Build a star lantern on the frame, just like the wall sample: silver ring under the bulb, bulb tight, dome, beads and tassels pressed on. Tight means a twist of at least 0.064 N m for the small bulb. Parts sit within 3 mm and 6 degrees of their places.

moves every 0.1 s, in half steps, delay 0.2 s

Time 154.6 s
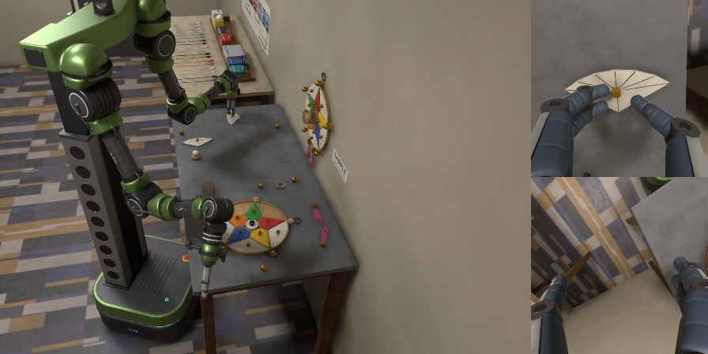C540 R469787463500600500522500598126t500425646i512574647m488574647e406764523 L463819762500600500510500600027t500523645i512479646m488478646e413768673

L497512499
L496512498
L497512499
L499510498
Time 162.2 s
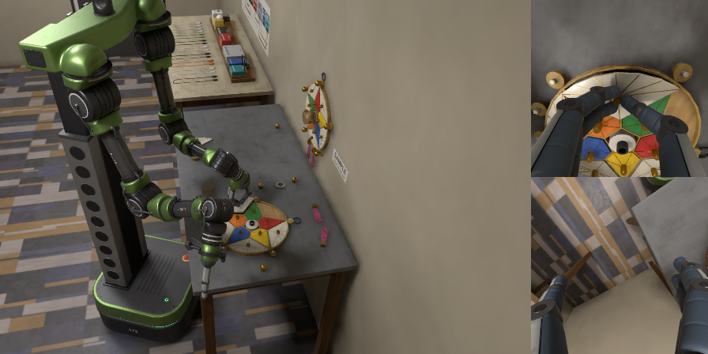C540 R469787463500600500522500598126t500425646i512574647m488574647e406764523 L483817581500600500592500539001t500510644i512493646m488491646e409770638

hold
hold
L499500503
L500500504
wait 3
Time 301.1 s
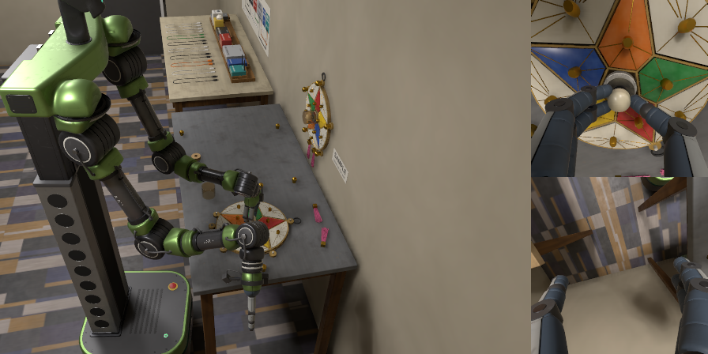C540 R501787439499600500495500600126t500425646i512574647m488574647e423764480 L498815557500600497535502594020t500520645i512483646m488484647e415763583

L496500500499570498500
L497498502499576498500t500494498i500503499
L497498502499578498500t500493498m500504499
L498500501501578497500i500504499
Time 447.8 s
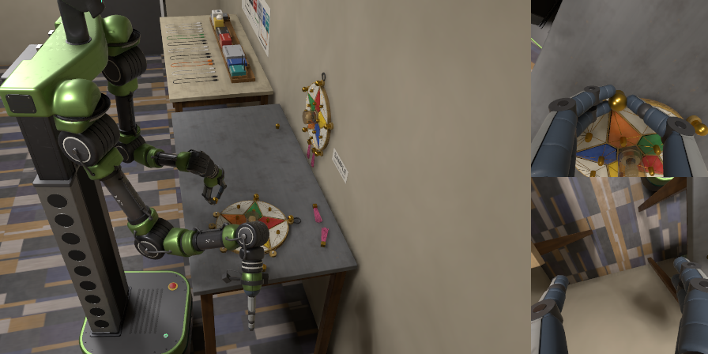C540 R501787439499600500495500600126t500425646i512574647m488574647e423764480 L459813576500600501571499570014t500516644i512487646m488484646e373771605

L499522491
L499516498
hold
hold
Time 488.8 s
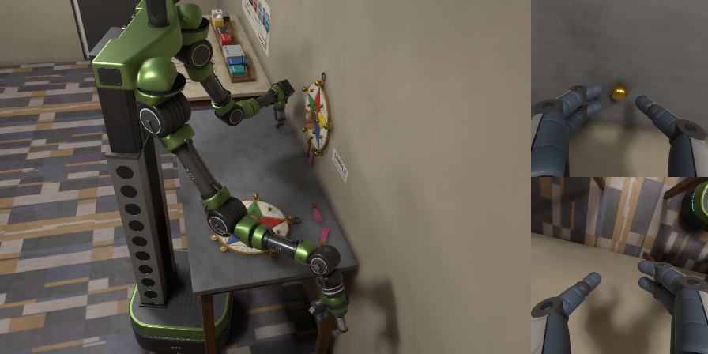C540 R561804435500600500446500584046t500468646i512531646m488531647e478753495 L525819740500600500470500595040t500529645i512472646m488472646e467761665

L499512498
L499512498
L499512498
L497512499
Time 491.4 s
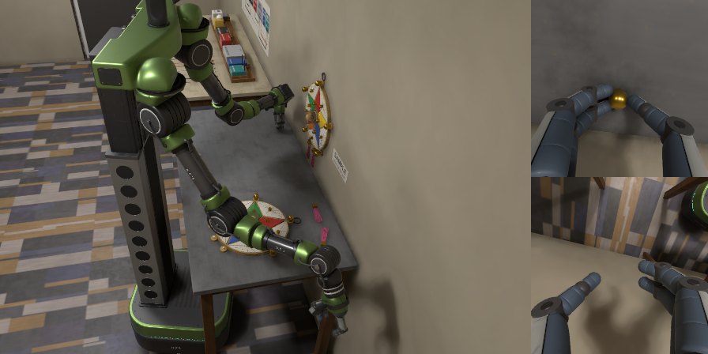C540 R561804435500600500446500584046t500468646i512531646m488531647e478753495 L525824741500600500470500595017t500518646i512484647m488484647e467761666

Lt500491497m500507498
hold
hold
hold
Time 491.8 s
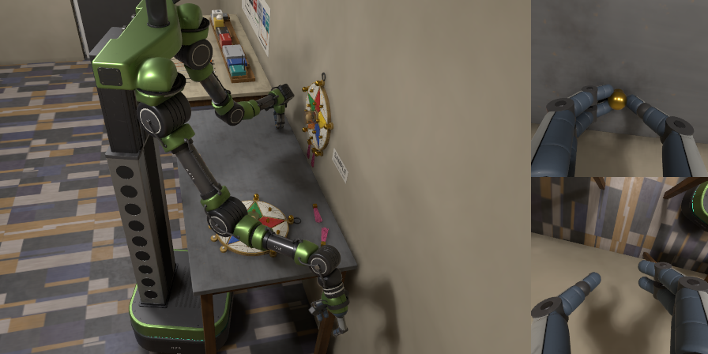C540 R561804435500600500446500584046t500468646i512531646m488531647e478753495 L525824741500600500470500595015t500516645i512484646m488484646e467761666

L498484501
L497466502
L497444502
L496428498
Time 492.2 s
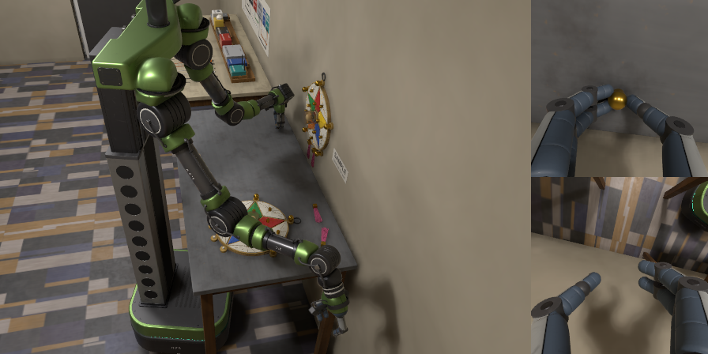C540 R561804435500600500446500584046t500468646i512531646m488531647e478753495 L525822741500600500470500595015t500516645i512484646m488484646e467761666

L493410483500506500500
L487402463500512500500
L479422426500524500500t500490496i500509497m500508497
L472452391500536500500t500488496i500510497m500509497
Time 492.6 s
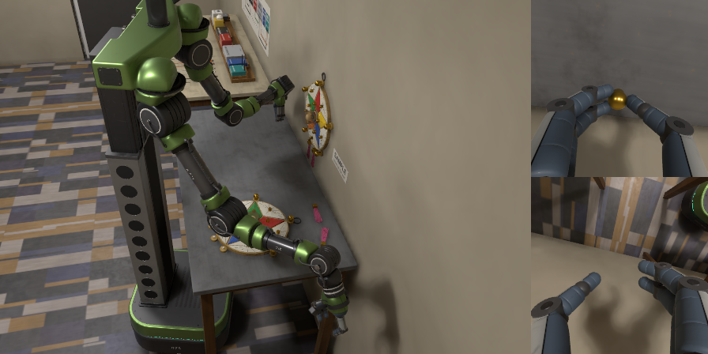C540 R561804435500600500446500584046t500468646i512531646m488531647e478753495 L524808739500600500473500596015t500516645i512484646m488484646e465762664

L467480371500542500500t500487495i500511496m500510496
L466494364498546501500
L466498364498546501500
L466500364498546501500
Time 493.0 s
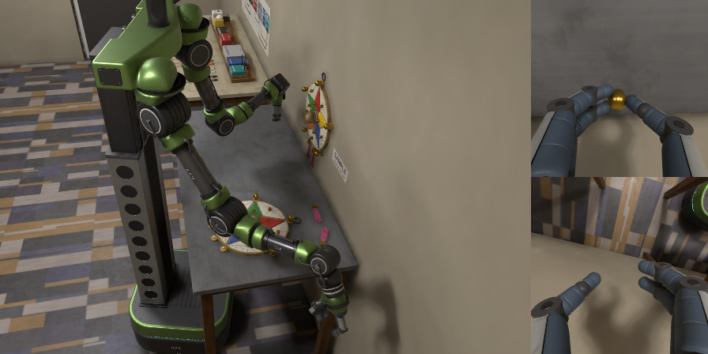C540 R561804435500600500446500584046t500468646i512531646m488531647e478753495 L519802719500600501495499600015t500515645i512484646m488484646e454769650

L465500367500546500500
L466500369497546499500
L467502371497546499500
L471502368497546499500
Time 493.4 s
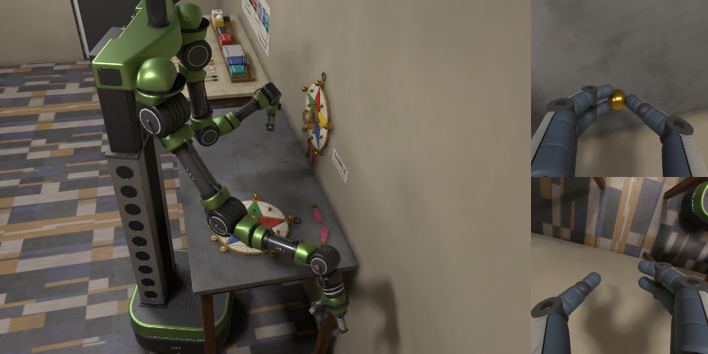C540 R561804435500600500446500584046t500468646i512531646m488531647e478753495 L514802696500600501522499597014t500515645i512484646m488484646e438771637

L468502368498546501500
L468502368498546501500
L466502364497546499500
L465502358497546499500
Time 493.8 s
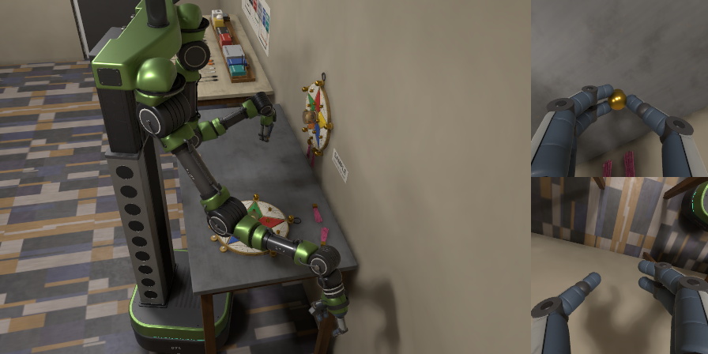C540 R561804435500600500446500584046t500468646i512531646m488531647e478753495 L509802673500600501548499588014t500515645i512484646m488484646e421770631

L462502357497546499500
L461504360497546499500
L462504365497546499500
L463502366497546499500
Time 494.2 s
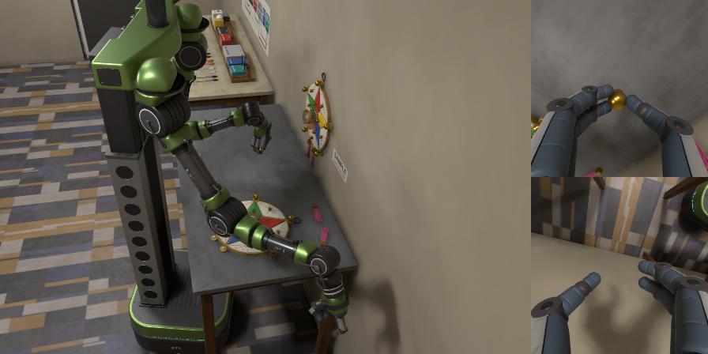C540 R561804435500600500446500584046t500468646i512531646m488531647e478753495 L503802648500600501570499571014t500515645i512484646m488484646e406767636

L465502367497546499500
L468504368497546499500
L467504366497546502500
L466502364497546502500
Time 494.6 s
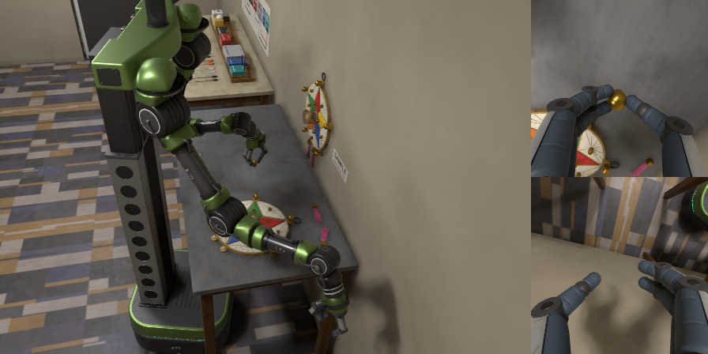C540 R561804435500600500446500584046t500468646i512531646m488531647e478753495 L497802625501600501587499550014t500515645i512484646m488484646e403765649

L466498360497546502500
L464496356498546501500
L463496359498546501500
L462498362498546501500
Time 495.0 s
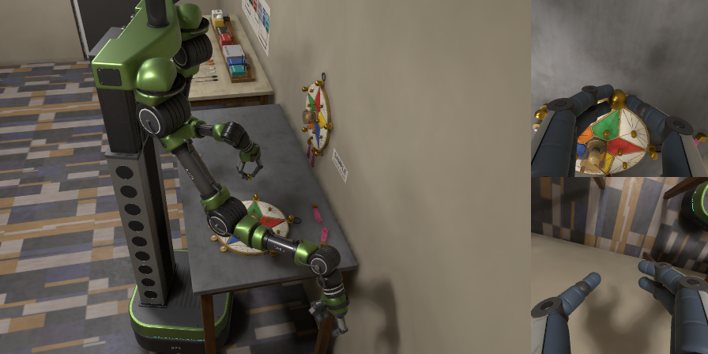C540 R561804435500600500446500584046t500468646i512531646m488531647e478753495 L491802602500600501597499524014t500515645i512484646m488484646e414767656

L462502365497544502500
L460502366497544502500
L462502369498546501500
L465500370498546501500
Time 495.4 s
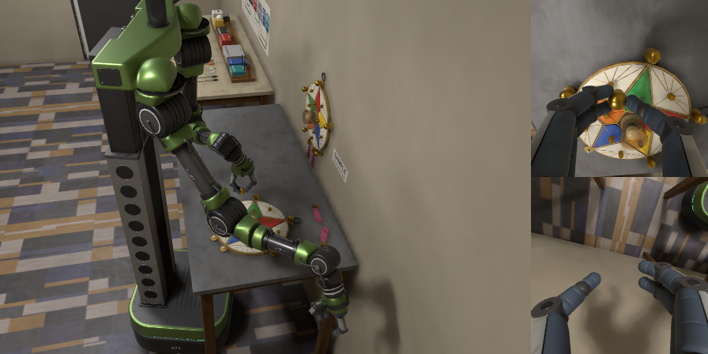C540 R561804435500600500446500584046t500468646i512531646m488531647e478753495 L485802578500600501600500497014t500515645i512484646m488484646e426770651

L464500368498546501500
L463500366498546501500
L462500362497546499500
L465500363497546499500
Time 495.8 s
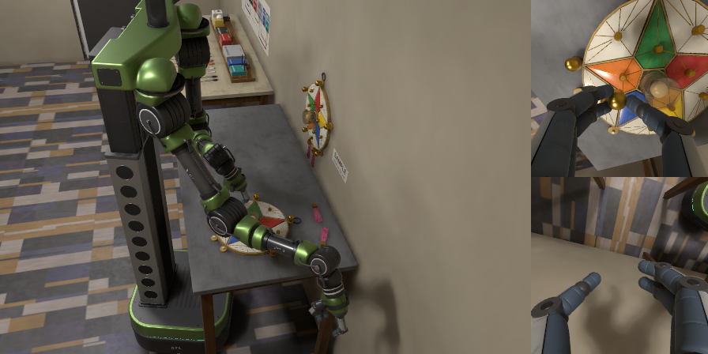C540 R561804435500600500446500584046t500468646i512531646m488531647e478753495 L479802556500600501595500470014t500515645i512484646m488484646e434772638

L466508364497544502500
L469524377497542502500
L476546409498530501500
L486562445498518501500
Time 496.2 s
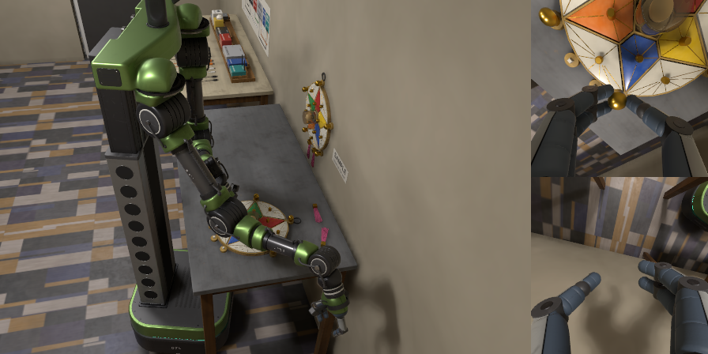C540 R561804434500600500446500584046t500468646i512531646m488531647e478753495 L473804532500600500584500446014t500515645i512485646m488484646e438771623

L494564478
L497556495
L499544503
L502532503t500493498i500508497m500507498
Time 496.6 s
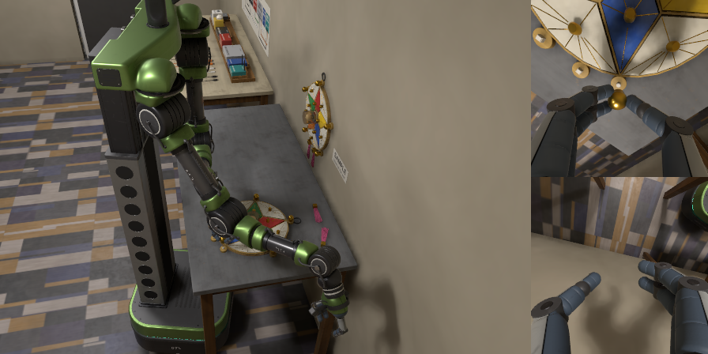C540 R561804435500600500446500584046t500468646i512531646m488531647e478753496 L472814525500600500580501440014t500515645i512485646m488484646e439770619

L502518503
hold
Lt500492497
hold
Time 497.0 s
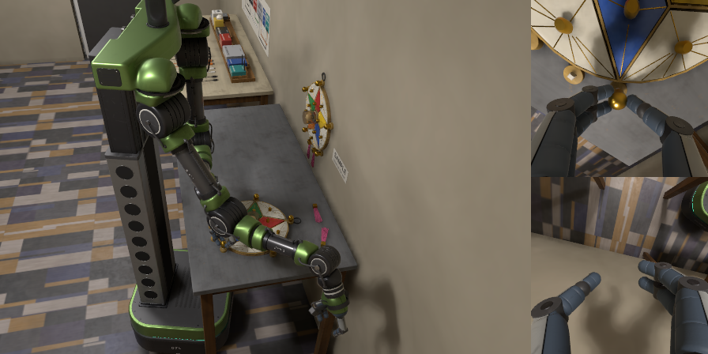C540 R561804435500600500446500584046t500468646i512531646m488531647e478753495 L472819526499600500580500440015t500516645i512485646m488484646e438770620

hold
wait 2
L498500504
hold
hold
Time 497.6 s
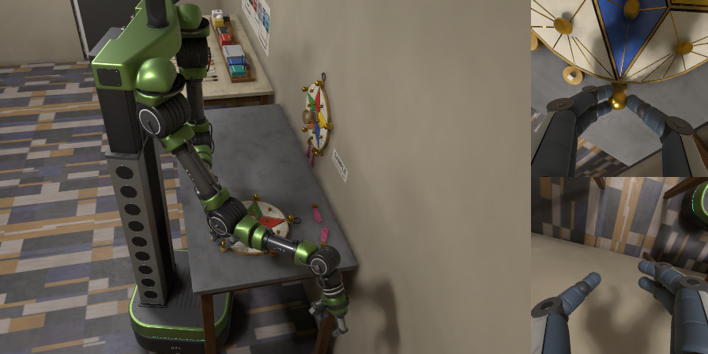C540 R561804435500600500446500584046t500468646i512531646m488531647e478753495 L472819526499600500580500440015t500516645i512485646m488484646e438770620

L499498503
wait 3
L497498502
hold
hold
L498500504
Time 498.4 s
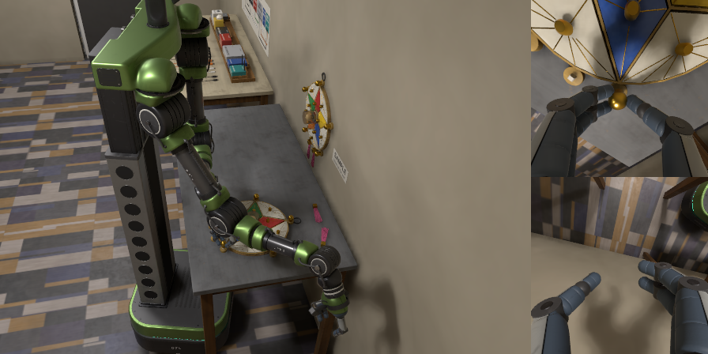C540 R561804435500600500446500584046t500468646i512531646m488531647e478753495 L472819526500600500580500440015t500516645i512485646m488484646e438770621

hold
hold
L498500501
L498502501
hold
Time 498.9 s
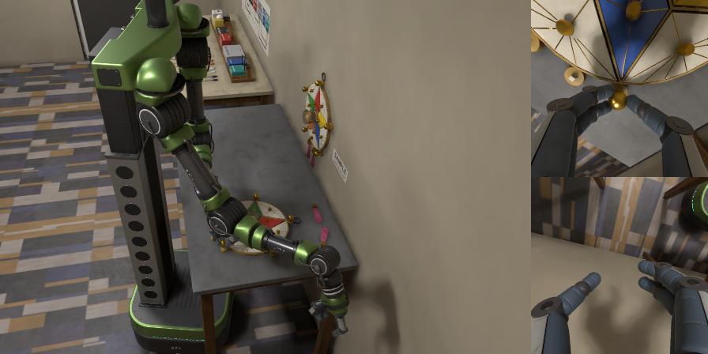C540 R561804435500600500446500584046t500468646i512531646m488531647e478753495 L472819526499600500580500440015t500516645i512485646m488484646e438770621

L498502501
L499502503
L499502503
L498502504
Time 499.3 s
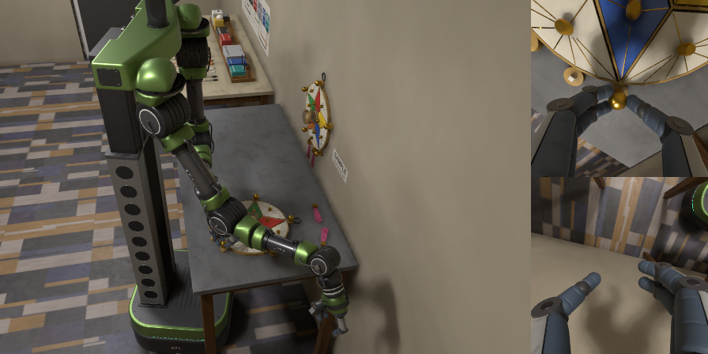C540 R561804435500600500446500584046t500468646i512531646m488531647e478753495 L472819526499600500580500440015t500516645i512485646m488484646e438770621

L497502502
L497504502
hold
L497504502t500491497i500509497m500508497
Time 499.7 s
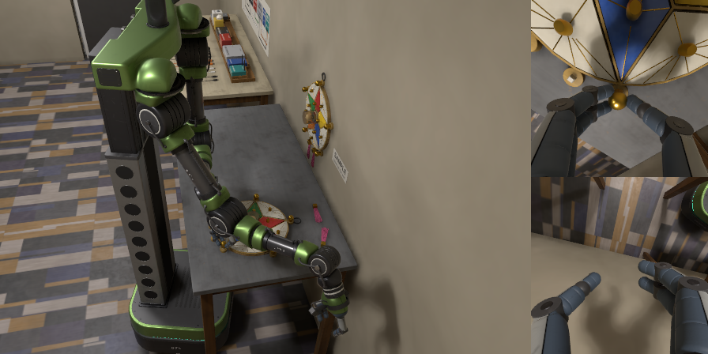C540 R561804435500600500446500584046t500468646i512531646m488531647e478753495 L472820526500600500580500440015t500516645i512485646m488484646e438770621

L497498502t500489496i500510497m500510497
hold
hold
Li500510496m500510496
hold
